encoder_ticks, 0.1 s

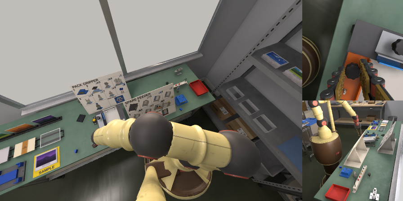R joints -72 -10 78 77 -20 31 143, 226 457 92, 20 6 -98, 79 58 19, 26. Torso joints 255. Base. Camera 37 188 948, 47 -7 -88, -13 -99 0
1225,1930,2930,2922,1824,2396,3672,26,255,0,0,2048

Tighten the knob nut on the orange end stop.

1225,1928,2932,2921,1827,2396,3690,17,255,0,0,2048
